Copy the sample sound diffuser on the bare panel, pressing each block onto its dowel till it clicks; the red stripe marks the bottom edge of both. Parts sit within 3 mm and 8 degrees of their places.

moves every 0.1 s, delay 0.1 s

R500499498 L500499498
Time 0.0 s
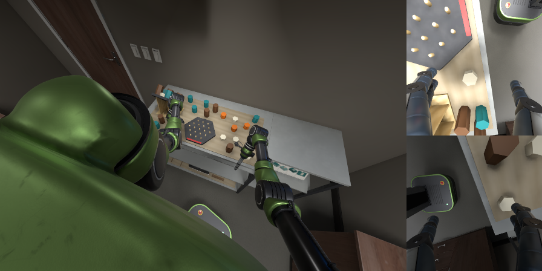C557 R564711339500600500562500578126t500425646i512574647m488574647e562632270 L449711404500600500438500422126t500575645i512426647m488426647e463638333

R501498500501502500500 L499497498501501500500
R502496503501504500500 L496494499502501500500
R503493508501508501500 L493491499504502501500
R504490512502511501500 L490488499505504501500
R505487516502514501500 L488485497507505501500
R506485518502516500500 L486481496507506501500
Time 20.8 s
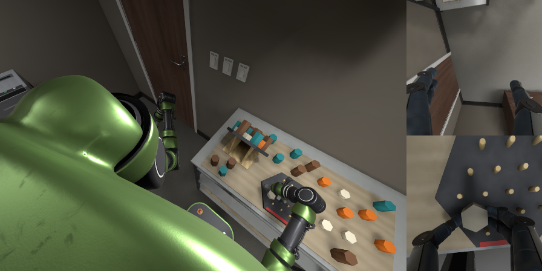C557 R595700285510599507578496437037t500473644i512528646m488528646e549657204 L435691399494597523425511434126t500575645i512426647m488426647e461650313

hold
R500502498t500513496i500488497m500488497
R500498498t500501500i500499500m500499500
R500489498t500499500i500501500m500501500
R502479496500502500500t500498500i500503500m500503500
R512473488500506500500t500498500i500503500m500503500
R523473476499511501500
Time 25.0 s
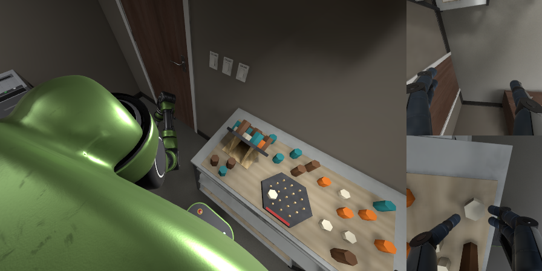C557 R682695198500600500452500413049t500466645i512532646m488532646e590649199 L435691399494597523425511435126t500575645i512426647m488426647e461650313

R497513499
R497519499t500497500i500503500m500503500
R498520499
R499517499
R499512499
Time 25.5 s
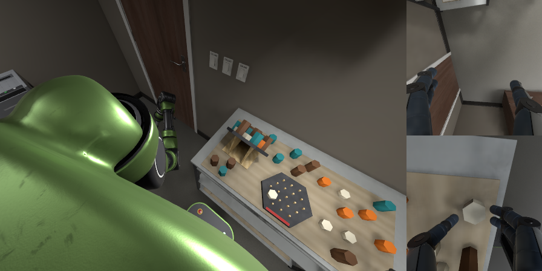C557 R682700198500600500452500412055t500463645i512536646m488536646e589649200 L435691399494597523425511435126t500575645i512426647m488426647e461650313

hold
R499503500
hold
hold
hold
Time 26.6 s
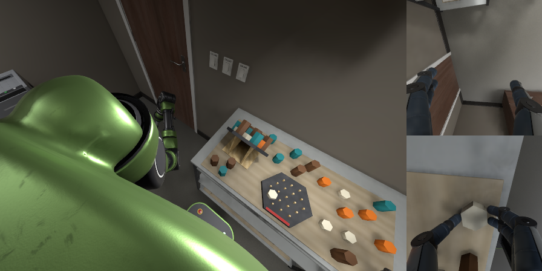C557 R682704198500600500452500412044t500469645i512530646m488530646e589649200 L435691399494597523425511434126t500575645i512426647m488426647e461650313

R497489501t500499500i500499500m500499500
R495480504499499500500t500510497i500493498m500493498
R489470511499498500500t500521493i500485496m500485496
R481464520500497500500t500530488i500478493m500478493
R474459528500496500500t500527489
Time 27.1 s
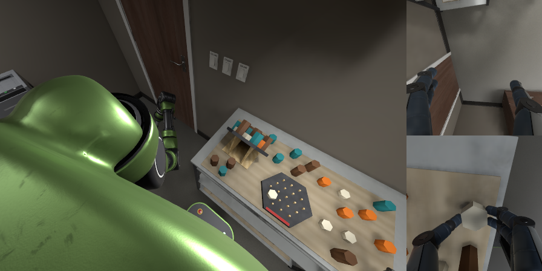C557 R680698200500600500453500412038t500472644i512528646m488528646e587650200 L435691399494597523425511435126t500575645i512426647m488426647e460650313

R468456533500495500500t500527490i500477493m500477493
R463460538500494501500
R460467541500493501500t500526490
R457479545500493501500
R455489548500492501500
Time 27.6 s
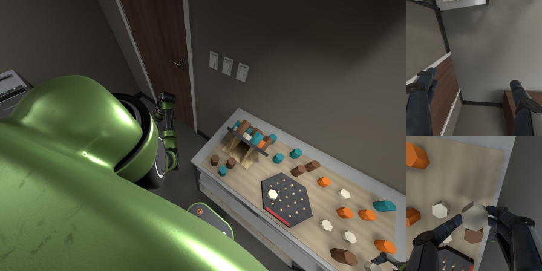C557 R668683213500600499459499409037t500473644i512528646m488528646e579653205 L435691399494597523425511434126t500575645i512426647m488426647e461650313

R453496550500492501500
R452499551499492501500
R452503550499492501500
R452507550500493501500
R453511549500493501500
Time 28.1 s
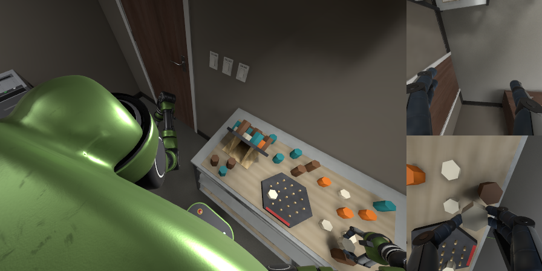C557 R648681235500600497470497405037t500473644i512528646m488528646e565656209 L435691399494597523425511434126t500575645i512426647m488426647e461650313

R454514549500493501500
R454515549500492500500
R455516547501492500500
R459515542501493500500
R466514535501495501500
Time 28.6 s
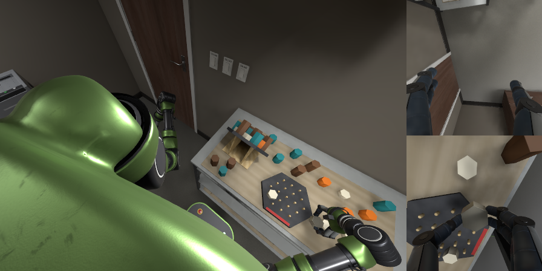C557 R630687255500600497480497402037t500473644i512528646m488528646e552657207 L435691399494597523425511434126t500575645i512426647m488426647e461650313

R476514525500496500500
R484515516
R492513508
R496511503
hold
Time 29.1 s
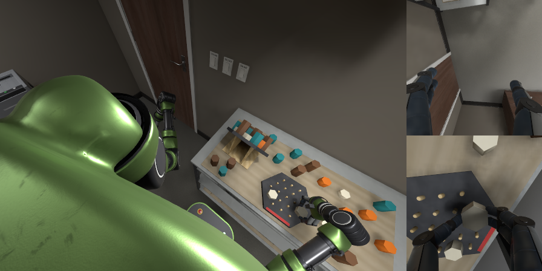C557 R622693264500600496484496401037t500473644i512528646m488528646e548657205 L435691399494597523425511434126t500575645i512426647m488426647e461650313

R499503499501500501500
hold
hold
hold
hold
hold
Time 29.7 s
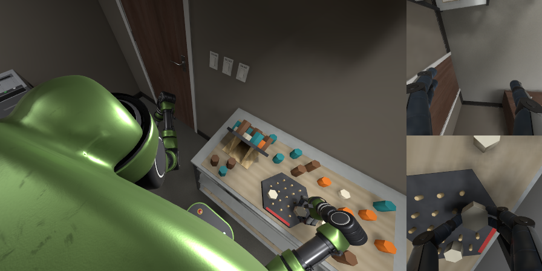C557 R621694264499600497484497401037t500473644i512528646m488528646e547657205 L435691399494597523425511434126t500575645i512426647m488426647e461650313

hold
R501500498
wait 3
R500502499500499500500
R500504498
R500509498
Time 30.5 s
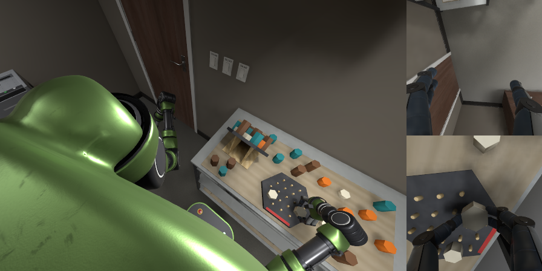C557 R622694264499600497484497401037t500473644i512528646m488528646e547657205 L435691399494597523425511434126t500575645i512426647m488426647e461650313

R500513498
R500517499
R500517499
R500513499t500525491i500476492m500476492
R500507498500500499500
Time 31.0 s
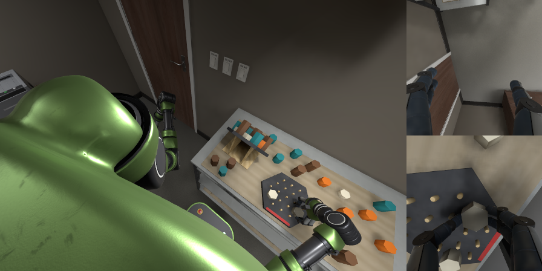C557 R622700264499600497485497401037t500473644i512528646m488528646e547657204 L435691399494597523425511434126t500575645i512426647m488426647e461650313

hold
hold
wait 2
R501502498t500513496i500488497m500488497
R501498498t500501500i500499500m500499500
R501491498t500499500i500501500m500501500
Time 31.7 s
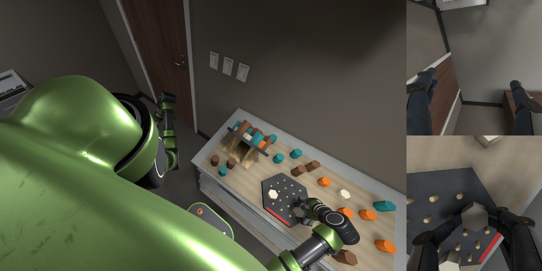C557 R622700264500600497485497401038t500473644i512528646m488528646e547657204 L435691399494597523425511435126t500575645i512426647m488426647e462650313

R503482498t500498500i500503500m500503500
R512476494501502501500t500498500i500503500m500503500
R524476488501504502500
R538483482502507504500t500498500
R550490478502509505500t500497501i500501500
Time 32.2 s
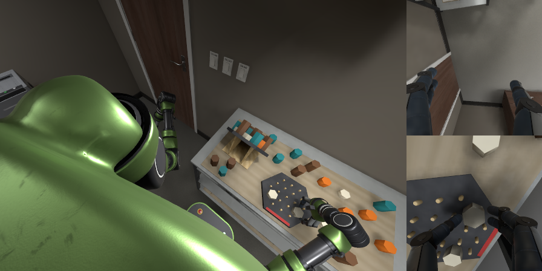C557 R625694263499600497483497401044t500470644i512531646m488531646e549657206 L435691399494597523425511434126t500575645i512426647m488426647e461650313

R557495475503510505500m500501500
R558498474503510505500t500498501
R552499475503509504500
R544501479502508503500t500499500i500501500
R531504485501506502500
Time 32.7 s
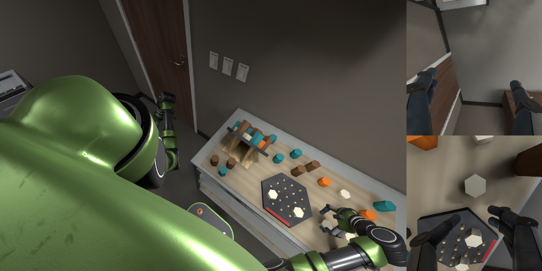C557 R645692254492600502471499404048t500466645i512532646m488532646e564656211 L435691399494597523425511435126t500575645i512426647m488426647e461650313

R520508490
R511510494500502501500
R505508497
R502505498
hold
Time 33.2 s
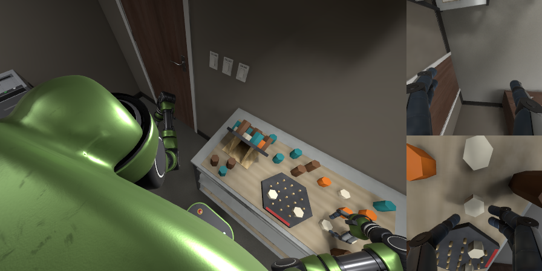C557 R654695250489599503466499406049t500466645i512533646m488532646e572655212 L435691399494597523425511434126t500575645i512426647m488426647e461650313

hold
hold
hold
R499507499t500497500i500503500m500504500
R499514498
R499520498
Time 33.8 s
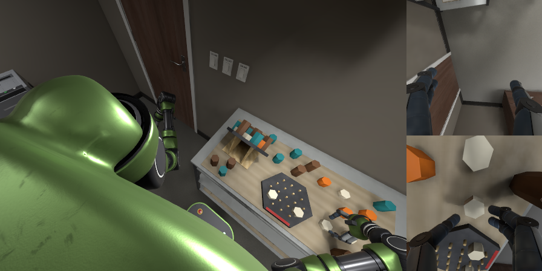C557 R654695250489599503466499406050t500466645i512533646m488532646e572655212 L435691399494597523425511434126t500575645i512426647m488426647e461650313

R500521498
R500517499
R500512499
hold
hold
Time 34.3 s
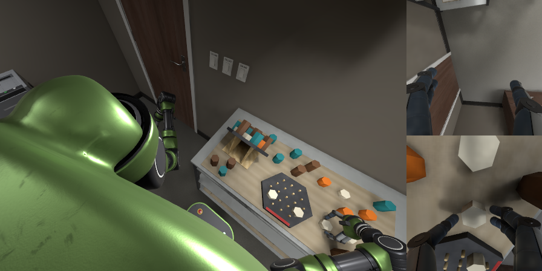C557 R654703249489599503466499406055t500463645i512535646m488536646e571655212 L435691399494597523425511434126t500575645i512426647m488426647e461650313

hold
R500500499
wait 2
R500500499501499500500t500505500i500496500m500495500
hold
R500501499t500505500i500496500
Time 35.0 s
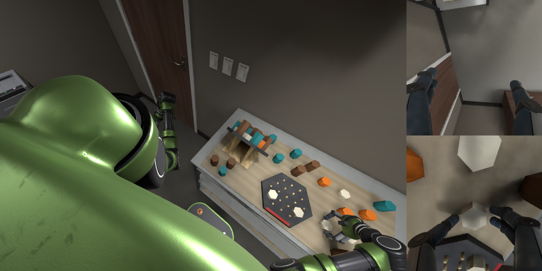C557 R654704249489599504466500406052t500465645i512534646m488534646e570655212 L435691399494597523425511434126t500575645i512426647m488426647e461650313

Rt500505500i500496500m500496500
Rt500505500i500496500m500496500
R499498499t500505500i500496500m500496500
R497490501t500499500i500496500m500496500
R493481504t500505499
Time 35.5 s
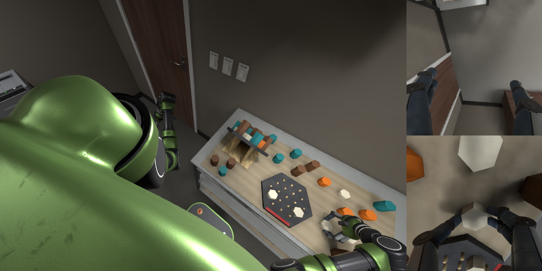C557 R654704249489599504466500406041t500471646i512530646m488529646e571655211 L435691399494597523425511434126t500575645i512426647m488426647e461650313

R484474512500498500500t500517494i500488497m500489497
R474471520499496500500t500528489i500482494m500482494
R463471529499495500500t500528488i500479493m500479493
R455473535499494500500t500527490i500477493m500477493
R450480539499493501500
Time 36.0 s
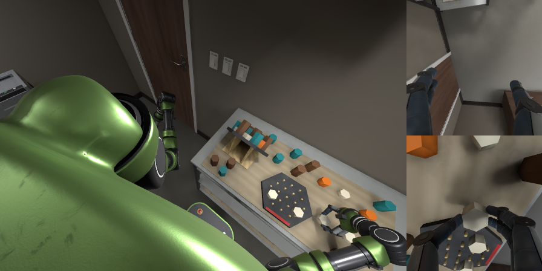C557 R646694257490599503470499405037t500474644i512529646m488529646e567656212 L435691399494597523425511434126t500575645i512426647m488426647e461650313

R447488541499492501500
R447495543499492501500
R447498542500493501500
R452500538500493501500
R459502531500494501500
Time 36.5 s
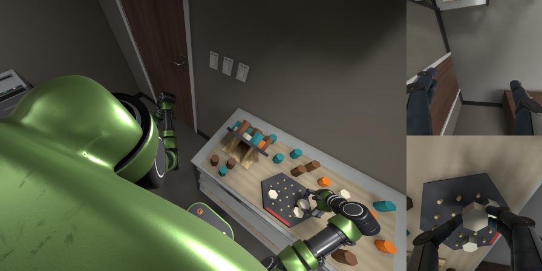C557 R627690272489599500479497402037t500474644i512529646m488528646e559657211 L435691399494597523425511434126t500575645i512426647m488426647e461650313

R471506522
R481510514
R490511507501499500500
R495509503
R498506500
